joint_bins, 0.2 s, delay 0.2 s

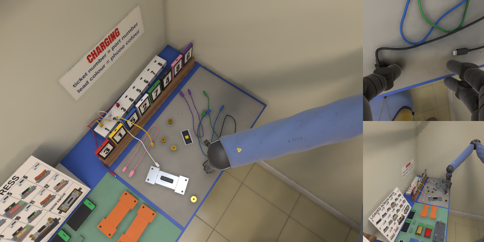R joints 32 125 -64 125 -64 6 -109, 211 -782 854, -18 -10 -98, -86 -46 21, 71, tips 0 -48 177, 15 46 178, -15 46 178. Torso joints 596. Base. Camera 427 -610 1880, -8 -35 -94, -98 19 1

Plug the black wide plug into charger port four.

125 124 136 125 123 130 131 121 128 128 128 128 128 128 128 128 128 128 128 128 128
